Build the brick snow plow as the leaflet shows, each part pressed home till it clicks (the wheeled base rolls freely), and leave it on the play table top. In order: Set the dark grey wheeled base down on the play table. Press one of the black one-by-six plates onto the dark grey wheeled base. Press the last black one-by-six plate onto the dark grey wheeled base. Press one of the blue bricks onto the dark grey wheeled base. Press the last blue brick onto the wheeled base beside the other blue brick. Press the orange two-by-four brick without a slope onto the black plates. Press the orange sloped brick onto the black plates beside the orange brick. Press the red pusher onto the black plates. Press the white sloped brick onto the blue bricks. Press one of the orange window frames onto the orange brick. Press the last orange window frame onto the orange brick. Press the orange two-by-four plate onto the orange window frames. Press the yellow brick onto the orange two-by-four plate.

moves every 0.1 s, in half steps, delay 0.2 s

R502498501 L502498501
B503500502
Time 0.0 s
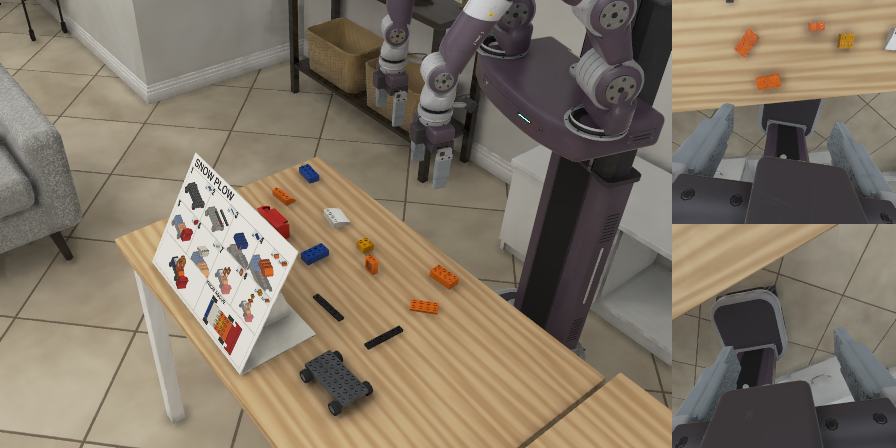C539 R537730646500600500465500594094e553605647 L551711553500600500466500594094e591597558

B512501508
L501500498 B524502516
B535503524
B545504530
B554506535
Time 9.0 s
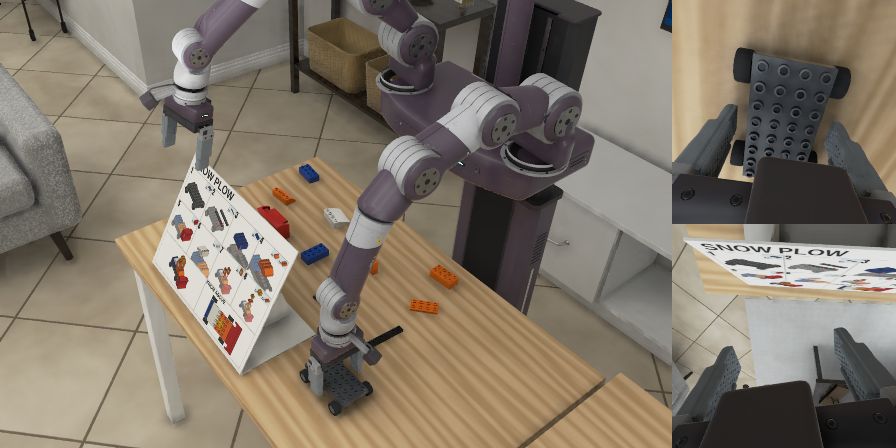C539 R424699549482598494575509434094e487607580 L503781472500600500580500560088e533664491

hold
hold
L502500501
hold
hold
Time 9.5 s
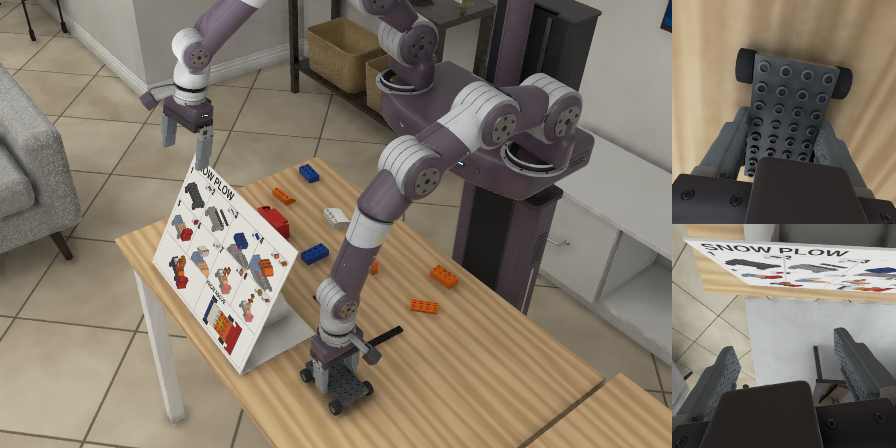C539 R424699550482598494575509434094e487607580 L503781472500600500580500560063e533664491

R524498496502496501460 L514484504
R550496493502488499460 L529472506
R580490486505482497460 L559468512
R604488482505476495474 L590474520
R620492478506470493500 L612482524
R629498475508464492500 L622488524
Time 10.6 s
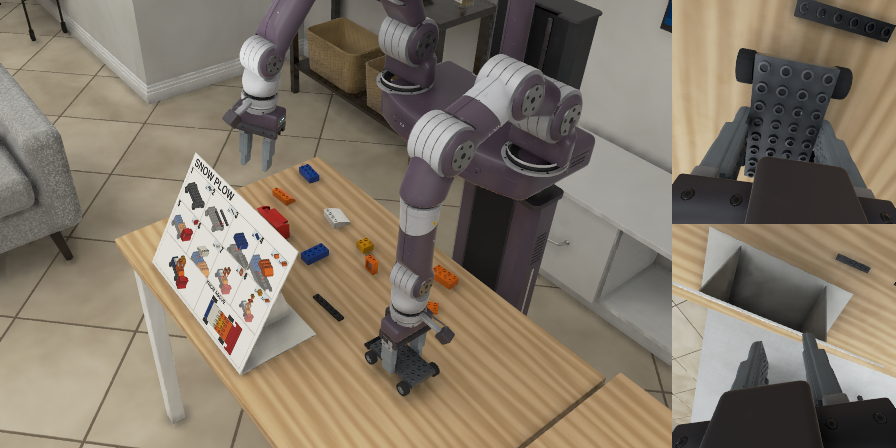C539 R467699539491600497596508473036e510594575 L542774479499600500580501561063e548647482

R587586470503452490500 L586522519
R567604475502454492500 L555530513
R549614478502454494500 L527530507
R536620481499456496500 L509518505
R529624479499456498500
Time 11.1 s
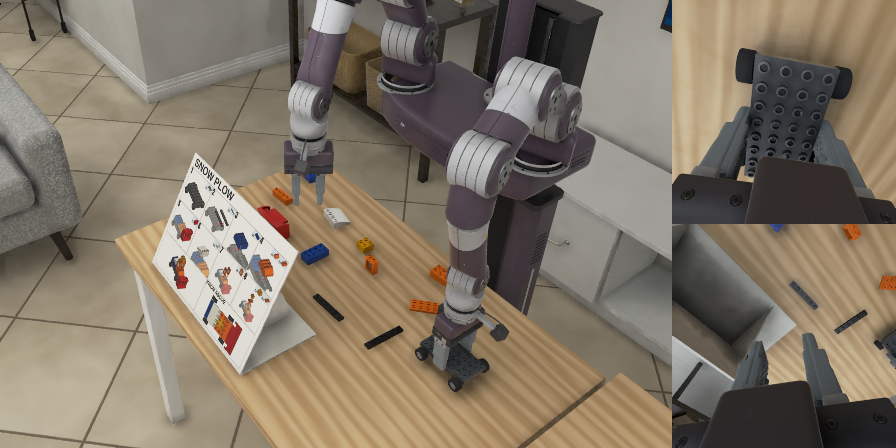C539 R488718532498600500599502510036e511602564 L563778484499600500580500561063e557652475

R527626478498458499500 L501500502
R527628476498460501500
R527624478496464501500
R522620481496468499500
R516606488498476499500
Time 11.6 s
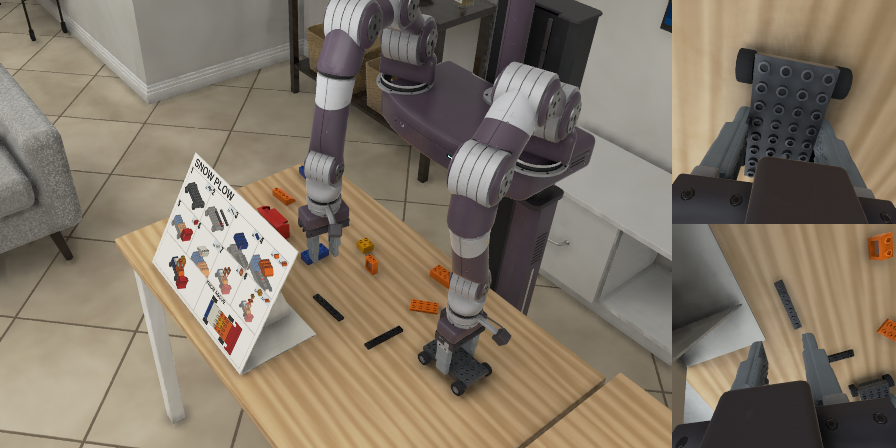C539 R497753525500600501587500550036e508633544 L564781484500600500580500560063e558655475

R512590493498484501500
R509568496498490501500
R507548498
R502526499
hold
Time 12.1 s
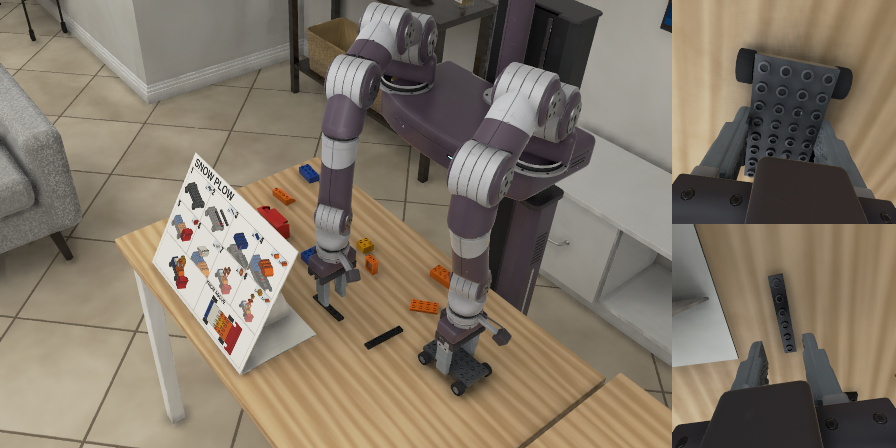C539 R500776522500600501578500563036e509651539 L564781484500600500580500560063e558655475

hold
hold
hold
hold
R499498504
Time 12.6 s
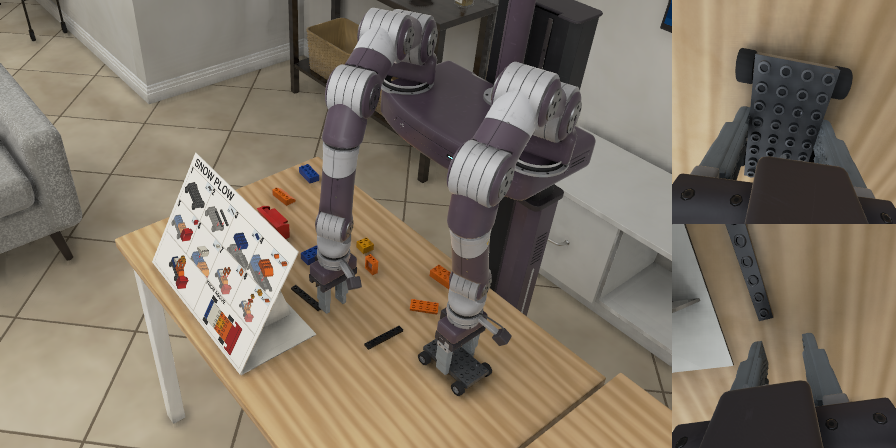C539 R501779522500600500577500563036e509655539 L564781484500600500580500561063e558655475

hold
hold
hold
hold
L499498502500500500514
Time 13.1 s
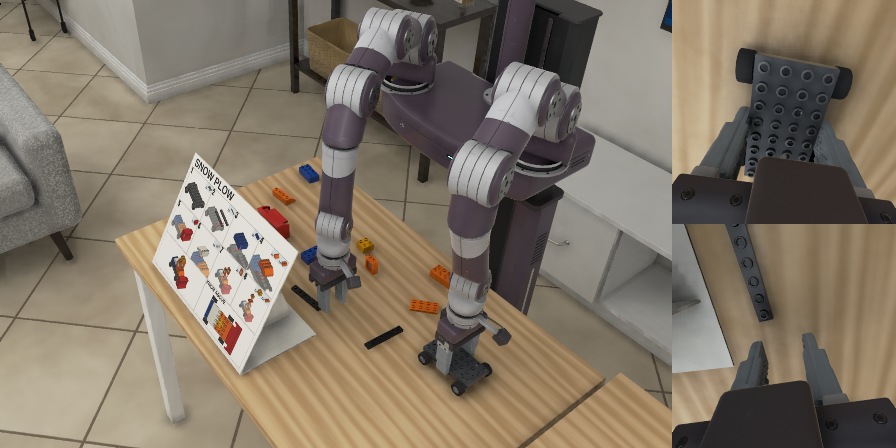C539 R500779522500600500577500563036e509655539 L564781484500600500580500561063e558655475

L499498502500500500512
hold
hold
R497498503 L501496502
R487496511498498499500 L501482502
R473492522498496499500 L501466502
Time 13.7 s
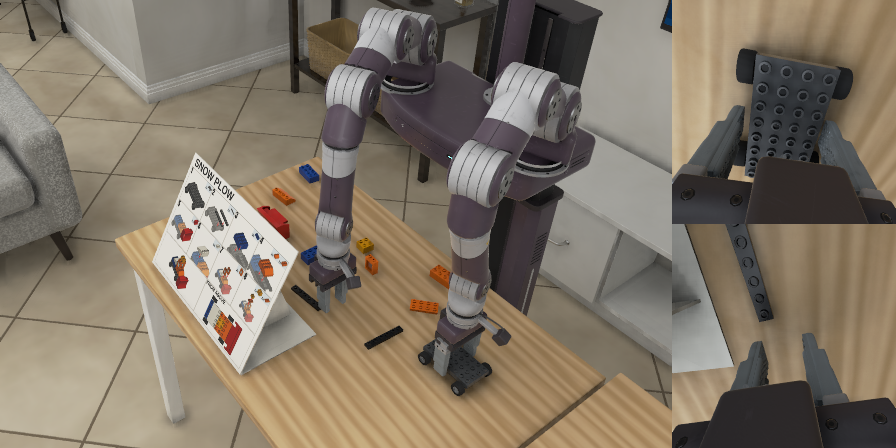C539 R500779522500600500577500563036e509655539 L564781484500600500580500561075e558655475

R460488533500494500500 L499458502
R454490539500492500500 L499462504
R462498533 L499476504
R471504521500496500500 L501492502
R484504512
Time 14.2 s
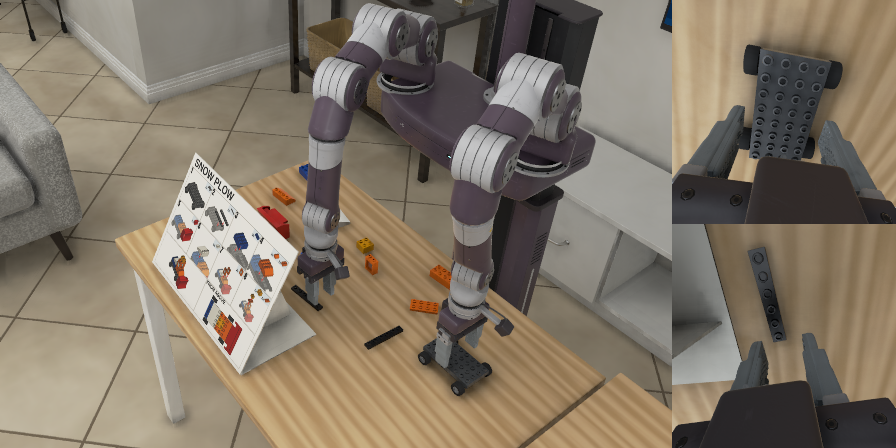C539 R493778528500600500575500566036e502653543 L564774484500600500580500561075e558647476

hold
hold
L501498502499500502461
hold
hold
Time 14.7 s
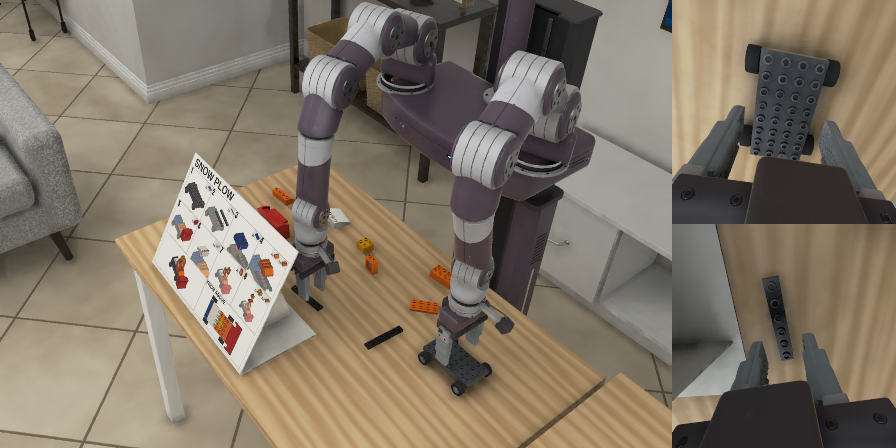C539 R489778531500600500574500568036e499653545 L564773484500600500580500561075e559646476

L499498502
hold
hold
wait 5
R500514500 L499498504
R498528499
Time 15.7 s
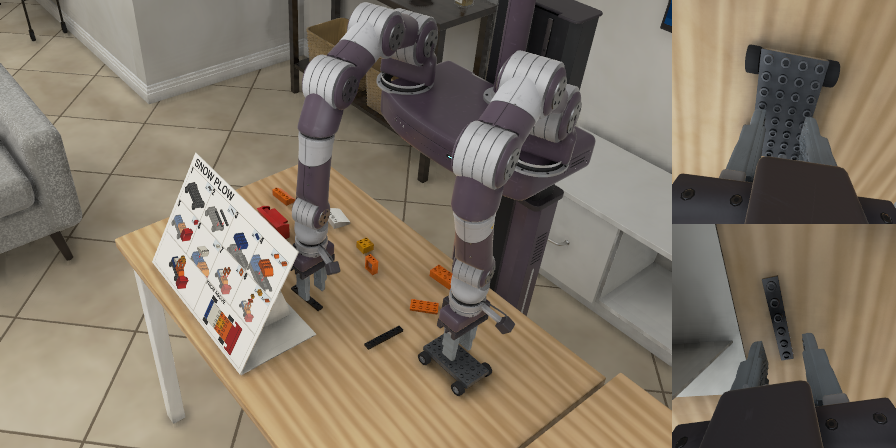C539 R489778531500600500574500568036e499653545 L564773484499600500580500560036e559646476

R498528501
R498520501
R499510502
hold
hold
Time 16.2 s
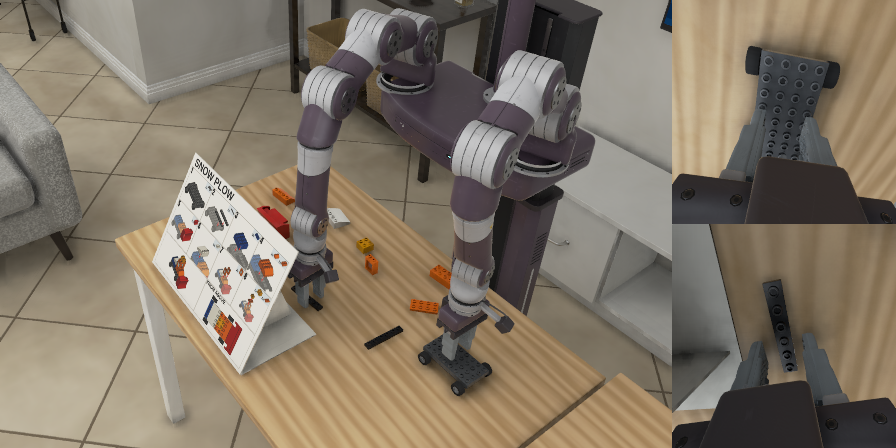C539 R488784531500600500574500568036e498659545 L564773484499600500580500560036e559646476

hold
R502498501500500500464
hold
hold
hold
hold
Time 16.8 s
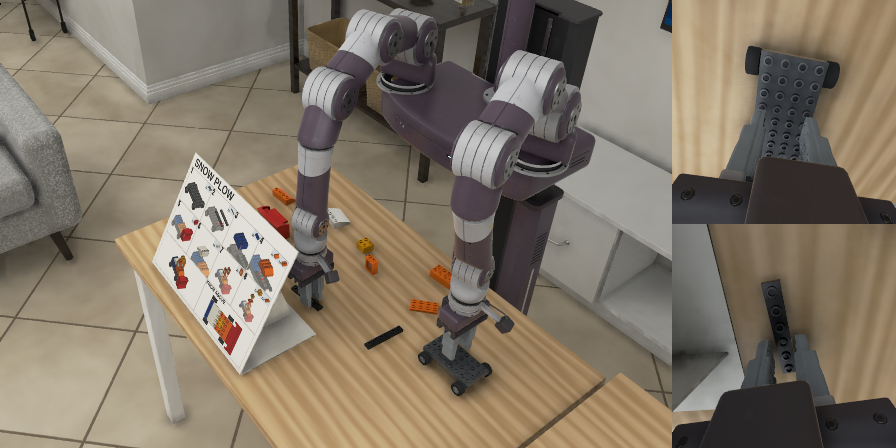C539 R489784530500600500574500568009e498659545 L564773484499600500580500560036e559646476

hold
R502482507500508500500 L485498510498486499500
R507462512500518500500 L466500518499468498500
R515448521500534500500 L450500524500450500500
R524442527500548500500 L443498528500436500500
R525442530501552498500 L441498528500426500500
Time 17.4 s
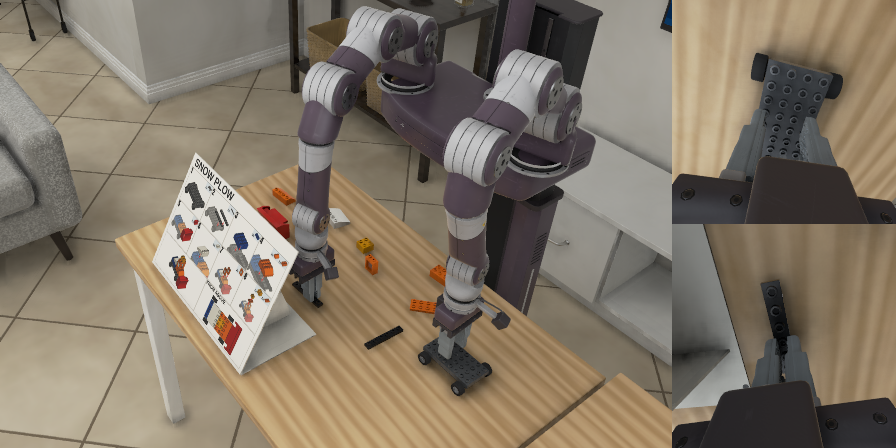C539 R490779532500600500579500561009e499652546 L559773486500600499569500572036e552647481

R524450527501548498500 L443500526499422502500
R521464522501534498500 L441502526501422502500
R516476517502520501500 L439504527501422502500
R510488511502510501500 L439504527501420502500
R503496505 L439506527499422502500
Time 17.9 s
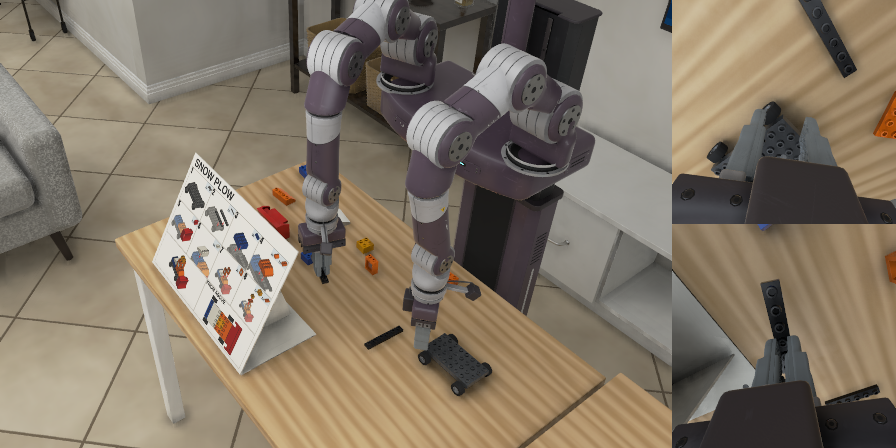C539 R495768538500600499596500528009e501641548 L546773492500600499516501599036e542646491

L439508527500428500500
L443512526502440501500
L456516519501460502500
L472520513501478502500e488524515
Re504502507 L484514506e490516506
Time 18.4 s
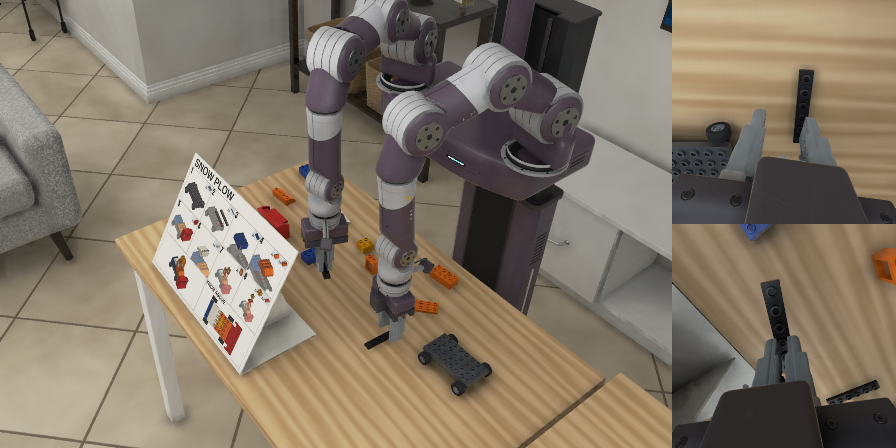C539 R496766539500600500597500524009e501640546 L529776500501600500449501586036e533650503

hold
hold
L502498501500500500500
hold
hold
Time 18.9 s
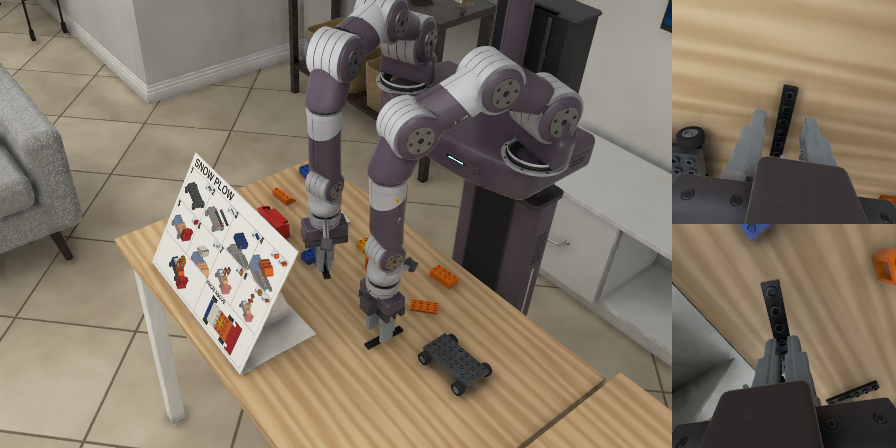C539 R496766539500600500597500524009e501640546 L526779501500600500444500583036e532652504

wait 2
L499512502
L497524503499502502500
Re504502509 L498526501
L499520502e495520497
Le493512496
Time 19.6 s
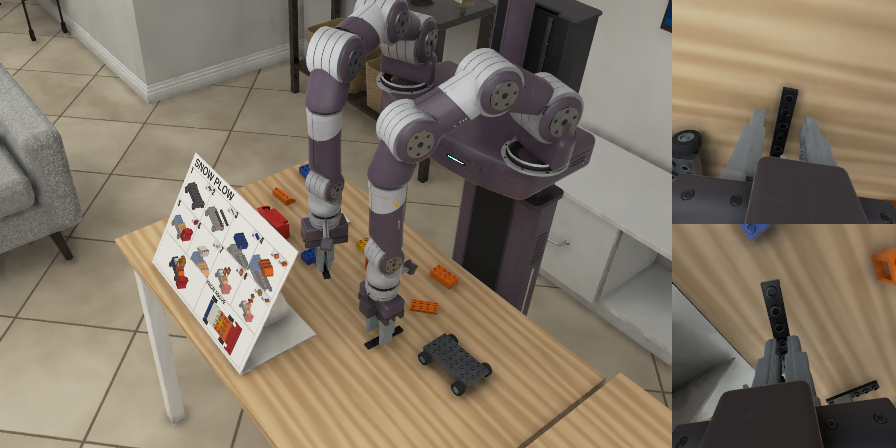C539 R496766539500600500597500524009e501640546 L525782501500600500444500583036e532656504

Re504502507 L501502502
hold
hold
L502498501500500500464
hold
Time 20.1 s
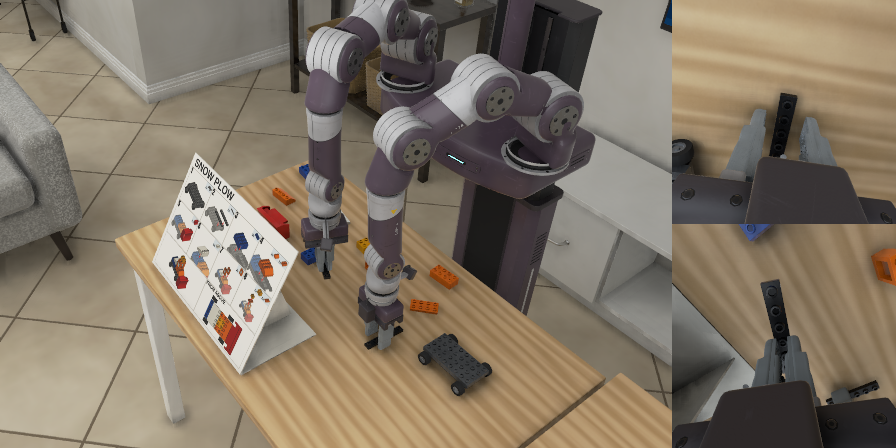C539 R496766539500600500597500524009e501640546 L525785502500600500444500583036e531658504

hold
hold
hold
hold
R502498501 L501478498500498500500
L502456494
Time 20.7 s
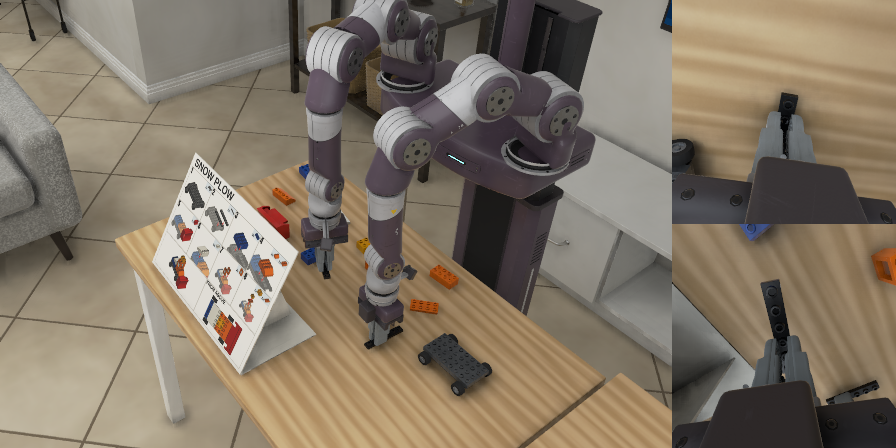C539 R496766539500600500597500524009e501640546 L525785501500600500444500583009e531658504

R504498501 L505434489500494500500
L510424486500492500500
L509434488501494498500
L506454491501496498500
L503476495
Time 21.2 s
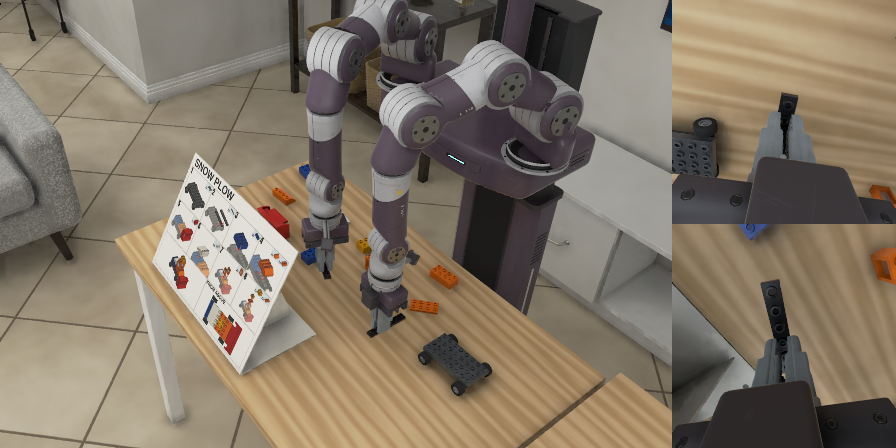C539 R496766539500600500597500524009e501639545 L526769499499600500441500580009e534643502

hold
hold
hold
B499500501
B494504509
B484509523
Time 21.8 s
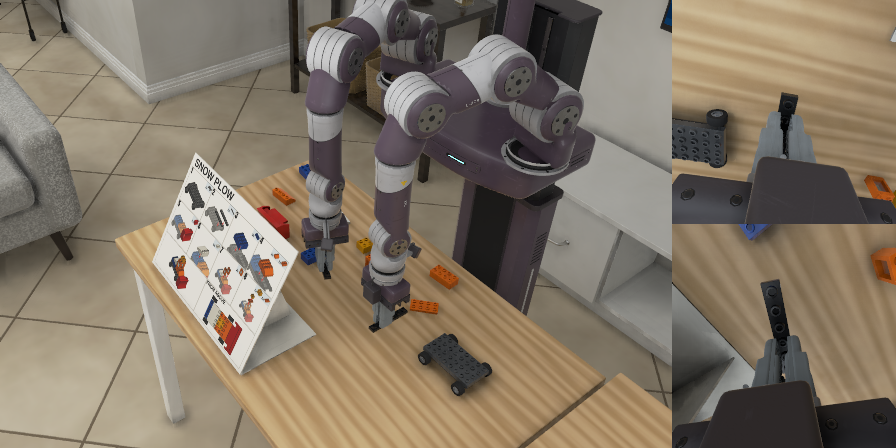C539 R496766539500600500597500524009e501639545 L527767498500600500440500580009e535640502

B472515539
B462521554
B454525564
B450526570
B449526571
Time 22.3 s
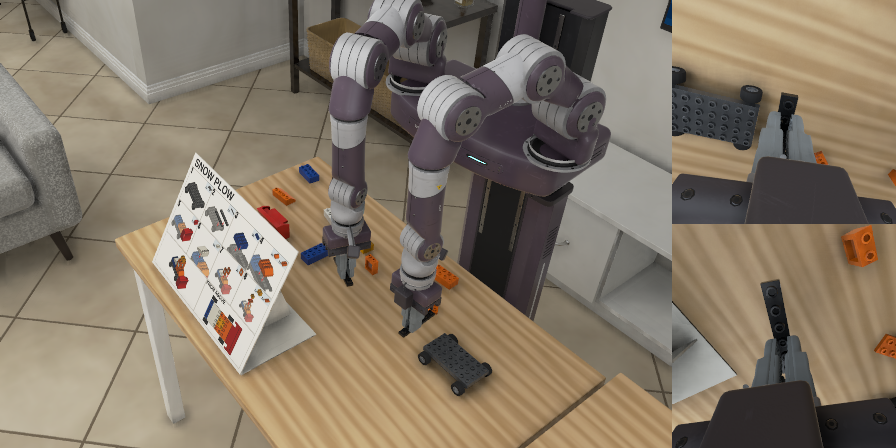C539 R516766531500600500593500536009e525639537 L552767494500600500430500572009e564640499

B452525568
B457523561
B465518549
B477513533
B489506516
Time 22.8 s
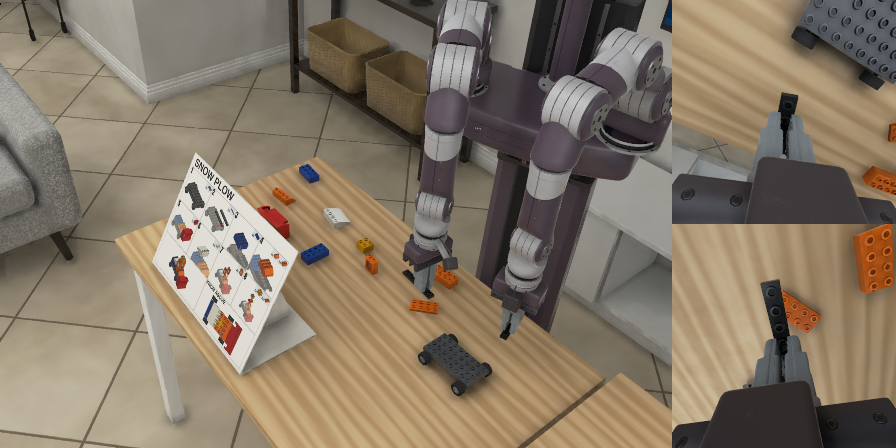C539 R557766523499600500582500557009e561640531 L600766495500600500415500553009e608640502

hold
hold
hold
L503498503
hold
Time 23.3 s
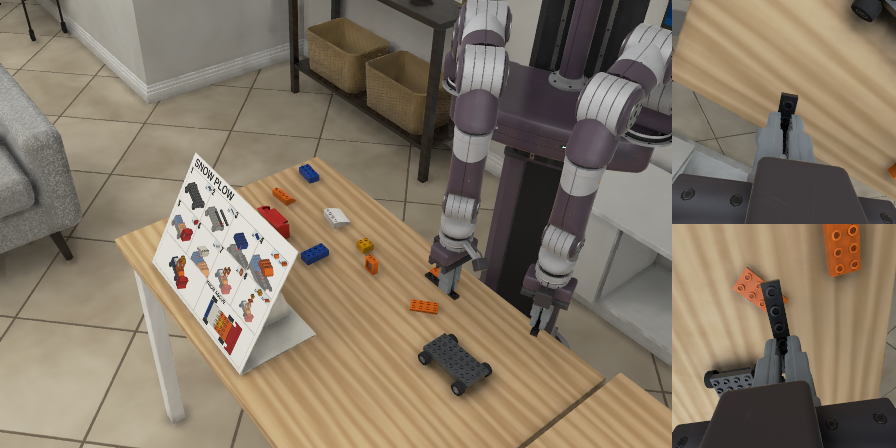C539 R563766522500600500580500561009e565640531 L607767497500600500413500549009e614640504

hold
hold
hold
R496500482
R491500462 L501498502
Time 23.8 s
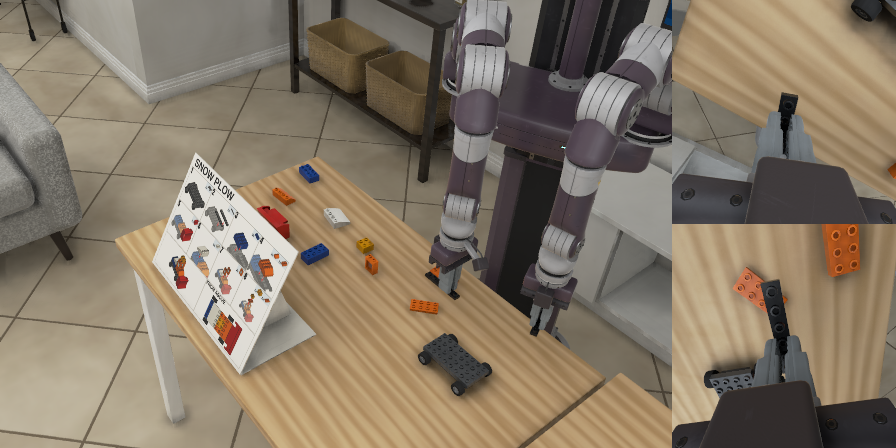C539 R564766523500600500580500561009e565639531 L608767497500600500413500549009e613640504

R486502436
R480504412
R476506398
R474508396
R477512407498498499500
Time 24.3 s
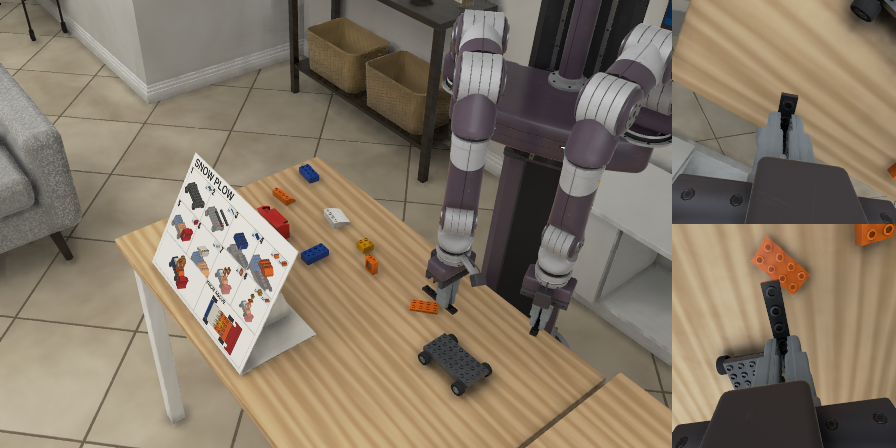C539 R560767507500600501580500561009e564644527 L608767497500600500413500549009e613640504

R479516424
R487520449
R493520471
R499512489
hold
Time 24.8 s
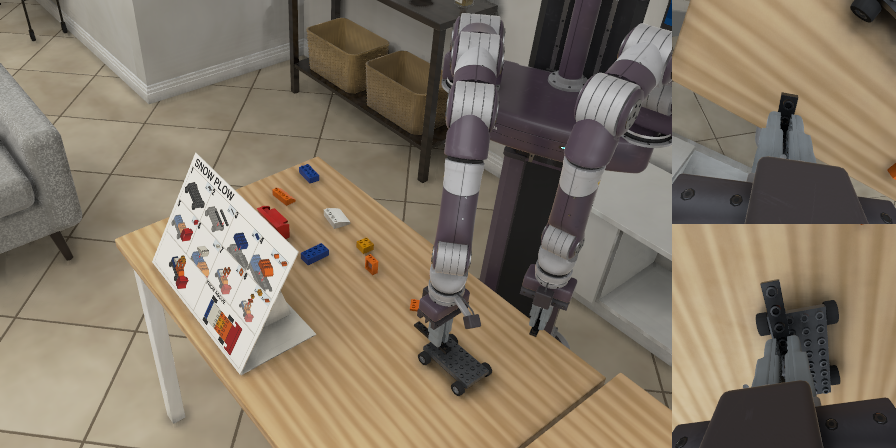C539 R555772487500600501579499561009e562657525 L608767497500600500413500549009e613640504

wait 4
R501498502
hold
hold
hold
R502504501
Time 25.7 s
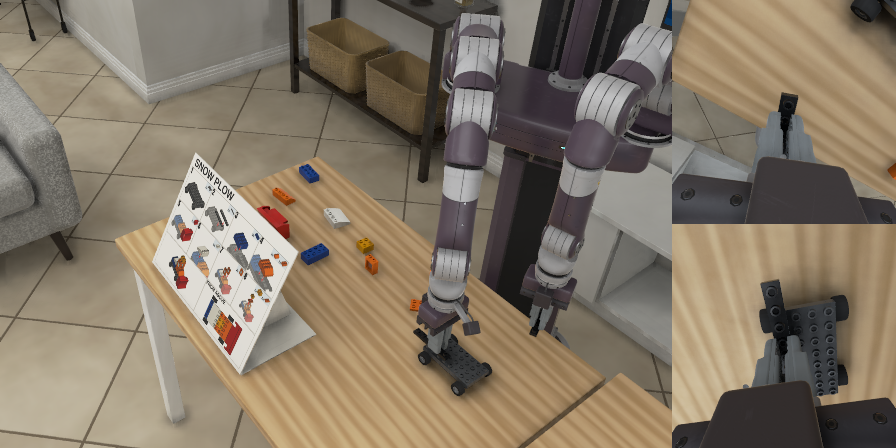C539 R555773486500600500579500561009e562658525 L608767497500600500413500549009e613640504

R502508501
R501508502
R501506502
R502504501
R502504501
R501502502
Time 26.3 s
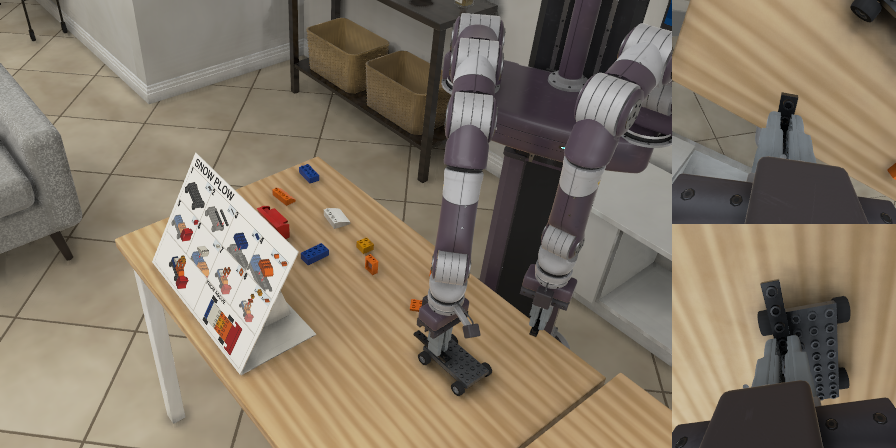C539 R555775486500600500579500561009e562660525 L608767497500600500413500549009e613640504

R503502505
R504504507
R504504507
R504504507
hold
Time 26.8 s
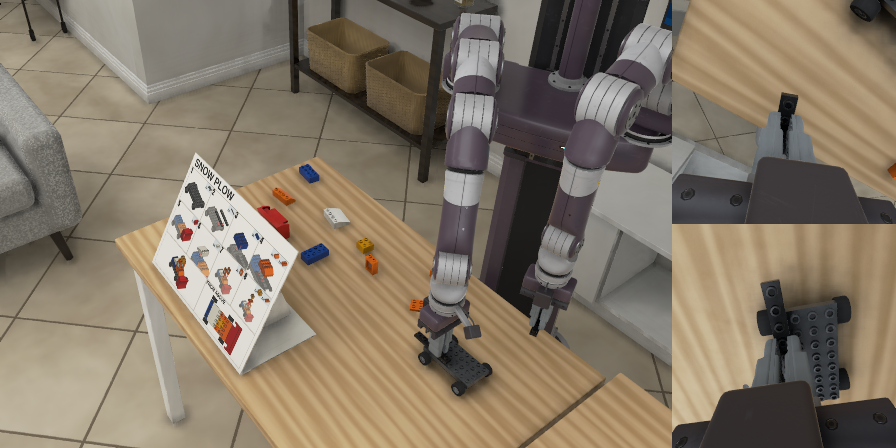C539 R555775486500600500579500561009e563660525 L608767497500600500413500549009e613640504

hold
hold
R501500504
R501498504
R497498503
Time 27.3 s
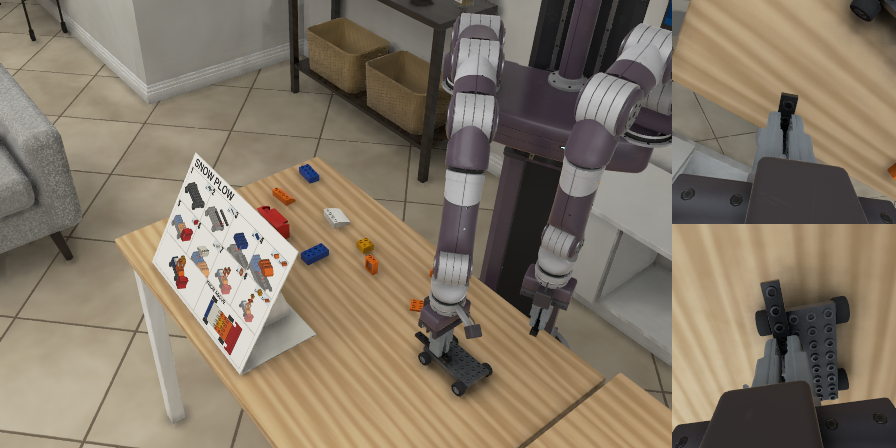C539 R556775486500600500579500561009e563660525 L608767497500600500413500549009e613640504

R494498500500502500500
R496500501
R499502502
R503504505
hold
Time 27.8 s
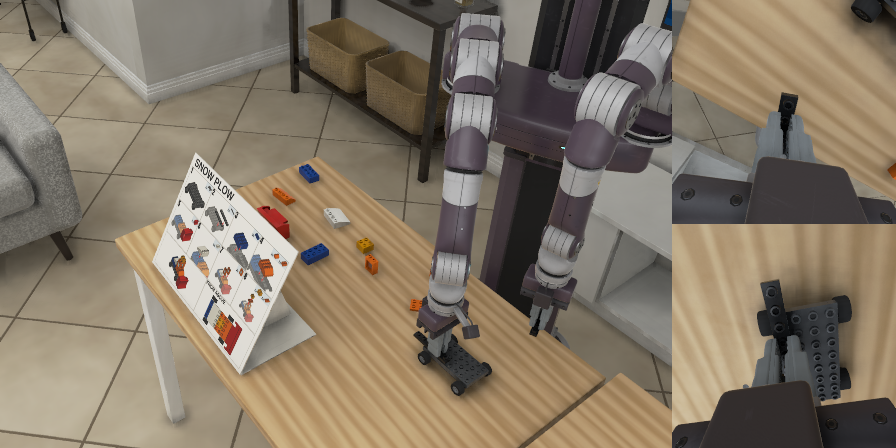C539 R555775486500600500580500560009e562660525 L608767497500600500413500549009e613640504

R504504507
R506504508
hold
hold
hold
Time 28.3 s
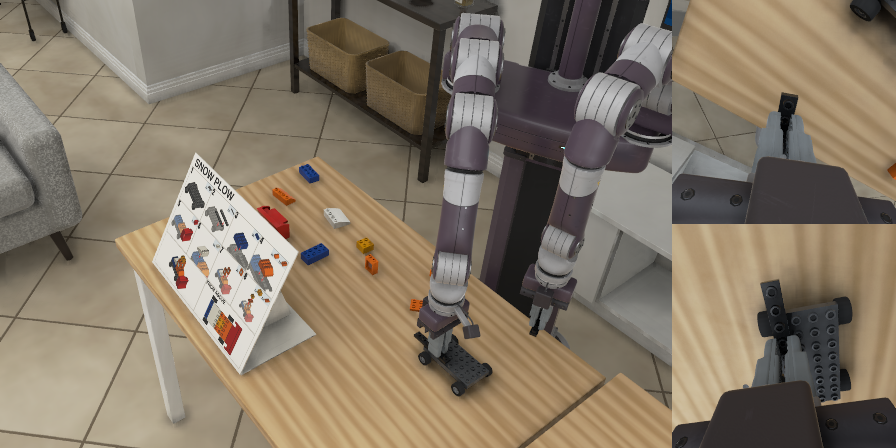C539 R555776486500600499580501560009e563660525 L608767497500600500413500549009e613640504

R504506509
R502508509
R502512509
R504516509
R504516509504500499500
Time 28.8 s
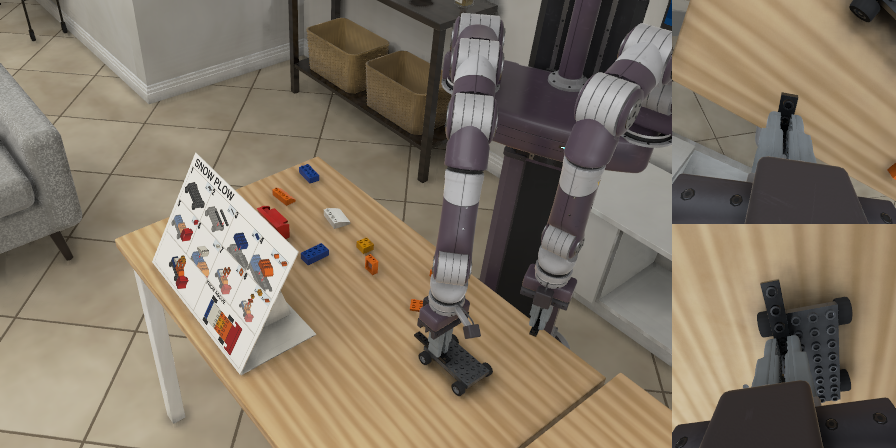C539 R555776486500600499580501560009e563660525 L608767497500600500413500549009e613640504

hold
R502506507502500499500
R503502505500500500500
R503500505
hold
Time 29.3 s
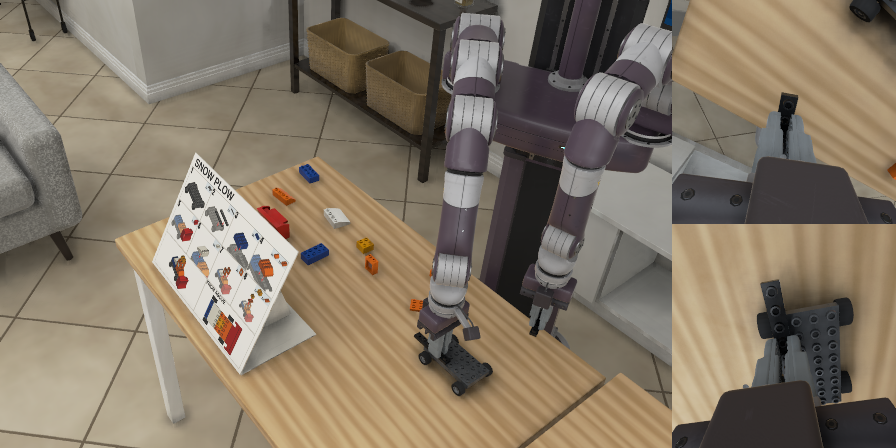C539 R555776486500600500580500560009e563661525 L608767497500600500413500549009e613640504

hold
hold
R501500504501500498514
R501500504501500498512
hold
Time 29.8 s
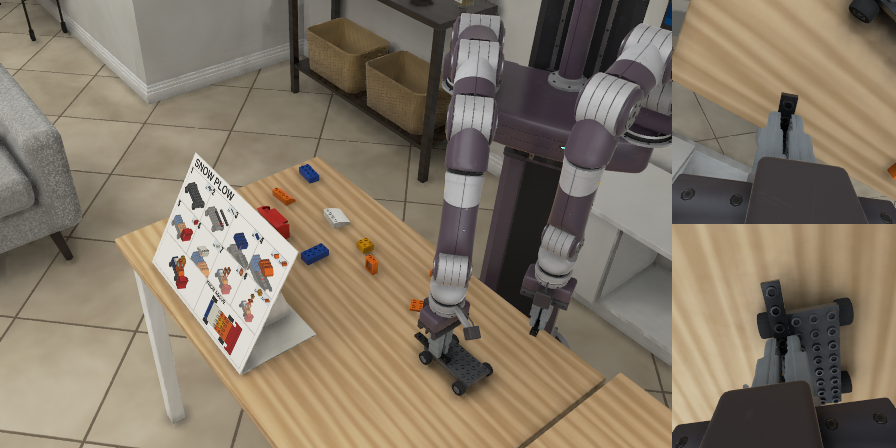C539 R555777487500600500580500560019e563661525 L608767497500600500413500549009e613640504

hold
hold
R495488509499498502500
R489474524500494500500
R475470553500490500500
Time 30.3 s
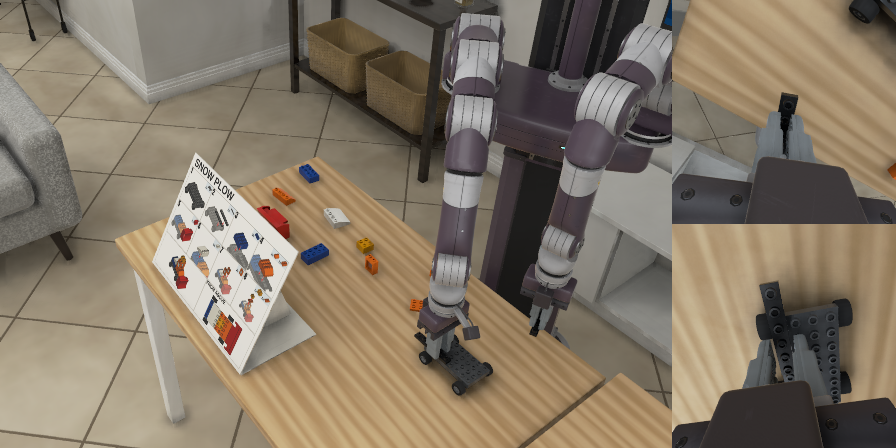C539 R555776487500600500579500561021e563660525 L608767497500600500413500549009e613640504

R461478585500484500500
R454488610500478500500
R453494622500474500540
R452496626502470501540 L484500500500490500500
R452498624502468501540 L463502498500478500500e484508514
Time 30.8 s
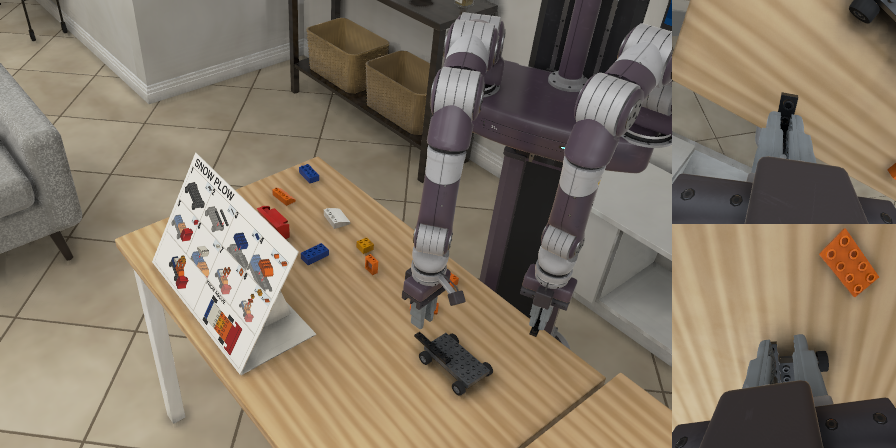C539 R546771509500600499569501573022e552647530 L608767497500600500413500549009e613640504

R450498623502468501536 L439502494500460500500
R450498623502466501500e419492549 L423502492498444499500e470516527
R448498623500464500500 L415502494498432499500
R448498625502464501500 L416502496499424502500
R449500627502464501500 L418506499499422502500
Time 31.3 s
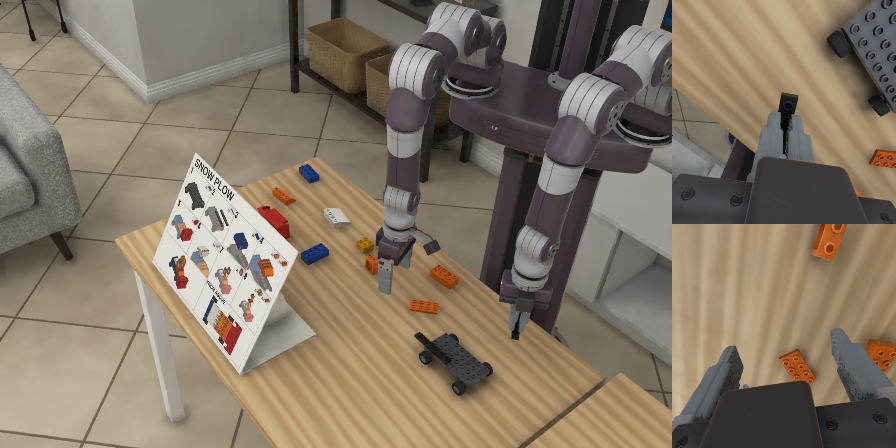C539 R533771541500600499544501590088e533644542 L592768495501600499401501512009e606643509

R446500624501462502500 L416508496499422502500
R444502624501462502500 L419512493499428502500
R442500623503462503500 L422516491499438502500
R446500622504462501500 L439518494499456502500
R448498623502462501500 L462520496499476504500
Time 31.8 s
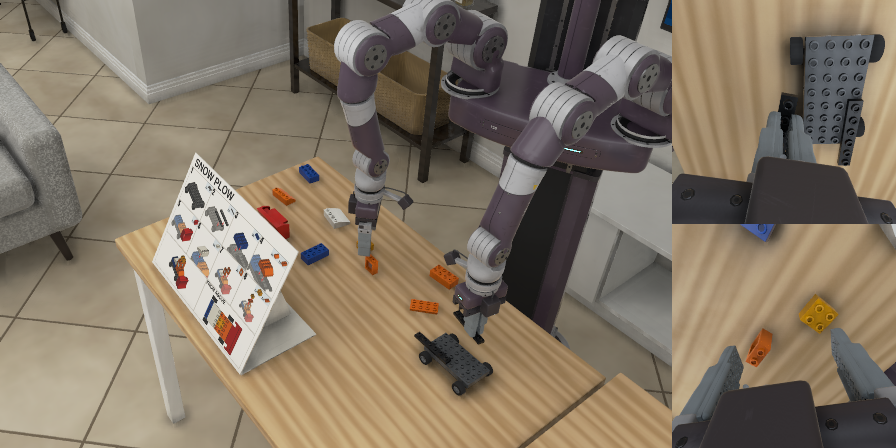C539 R518771573500600499512501599088e511645570 L570771494501600500414501449009e598653514

R450498623502464501500 L484516498499490504500
R448500623503464503500
R448500623503466503500
R450498625502466501500 L502498501
R450498623502468501500
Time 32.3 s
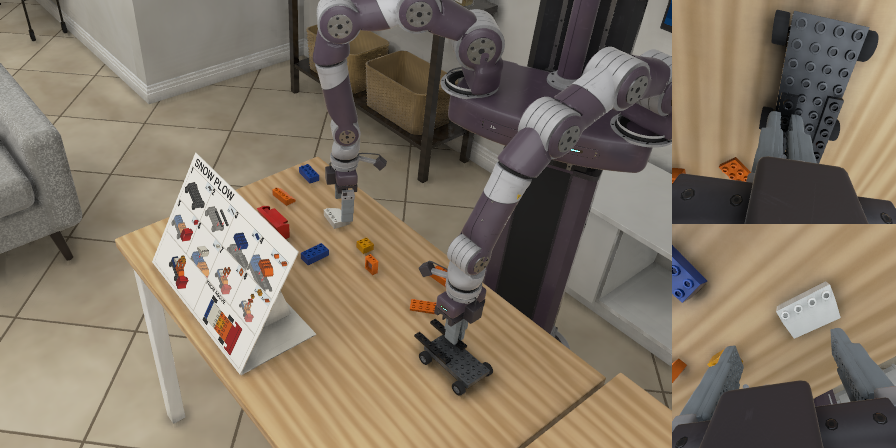C539 R505771605500600499478501598088e503644606 L565774493500600499420500439009e596658515

R447500620501470502500
R445502620501472502500
R443504621502474501500
R444506615499480502500
R455510604502488501500
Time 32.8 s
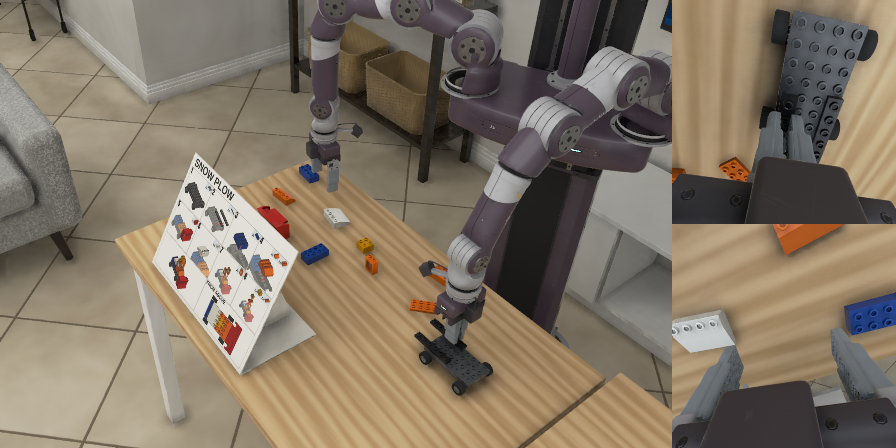C539 R493772633501600500455501589088e505645627 L564774494500600499420500440009e596658515

R467514578502494501500
R478518552
R488516528
R497506512
hold
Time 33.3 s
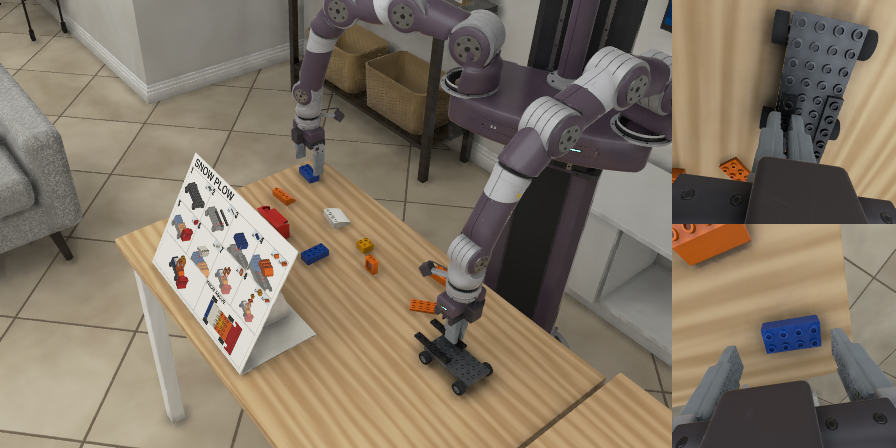C539 R484776654501600499448501585088e508655641 L564774494500600499420500440009e596658515

hold
hold
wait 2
L504498499
hold
R502498501
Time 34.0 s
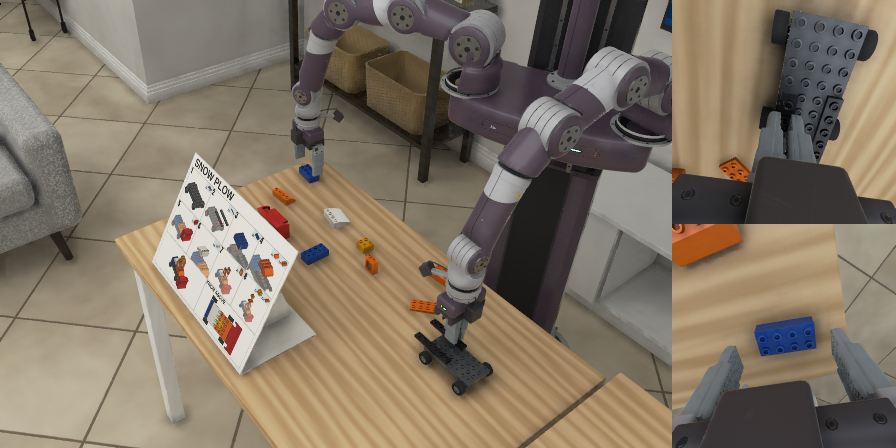C539 R484777654500600500448500586088e508655641 L564774493500600499420500440009e597658515

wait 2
L503502503
L505504503502500501500
L505506503
L503504503
L500502500
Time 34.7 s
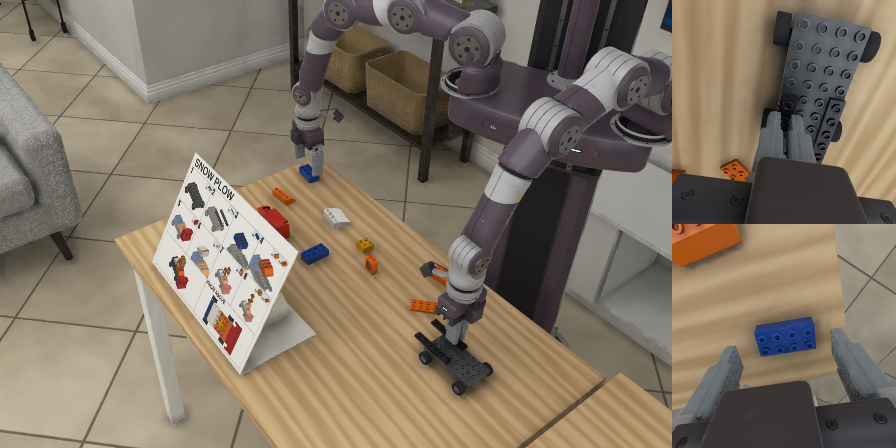C539 R484777654500600500448500586088e508655641 L565775494500600500420500440009e597659514

hold
L499500498
hold
hold
L502498501
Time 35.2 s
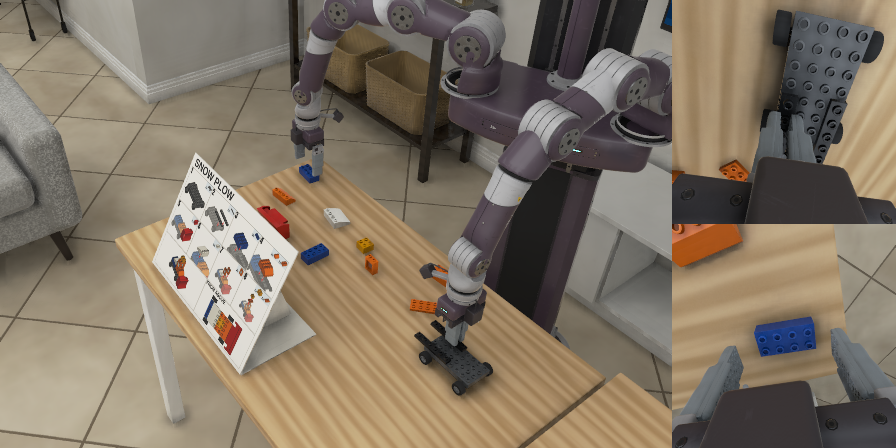C539 R484777654500600500448500586088e508655641 L564775494500600500420500440009e597660514

hold
hold
L506500502
L507500504
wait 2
L502500501
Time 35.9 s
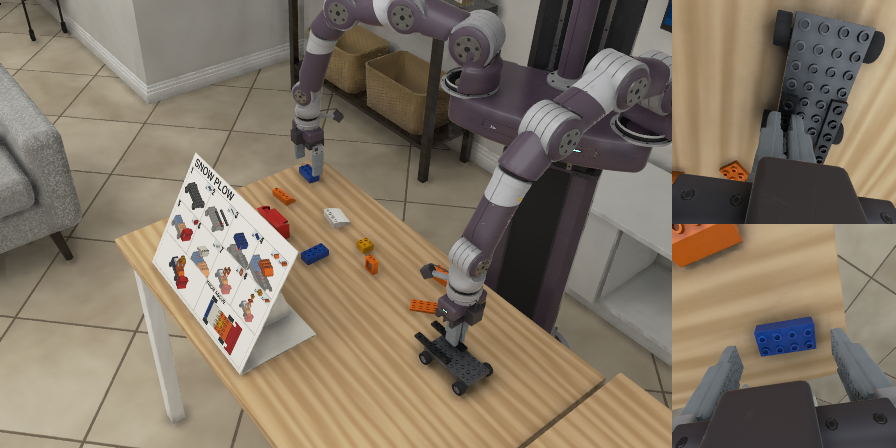C539 R484777654500600500448500586088e508655641 L565776494500600500420500440009e597660514

L501500498
L499500498
L499500498
hold
hold
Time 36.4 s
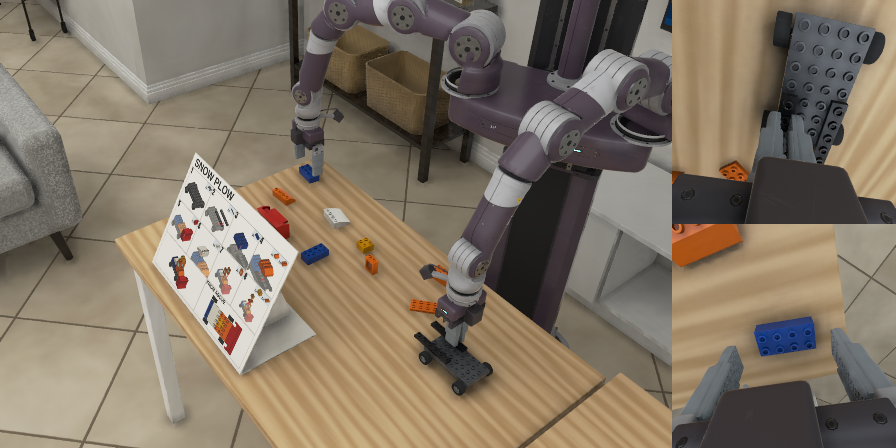C539 R484777654500600500448500586088e508655641 L565776494500600501420501439009e597660514

L500504500
L502506501
L502510501
L504514501500500500500
L504514501
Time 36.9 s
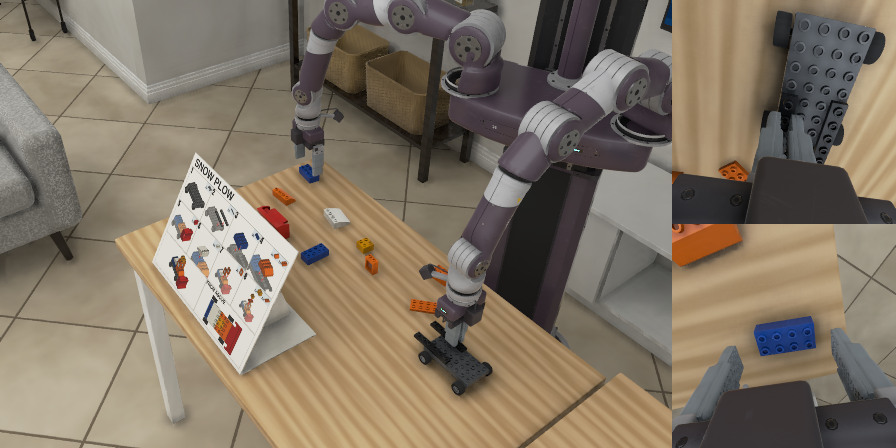C539 R484777654500600500448500586088e508655641 L565776494500600500420500439009e597661514

hold
L502506501
L501500498
hold
hold
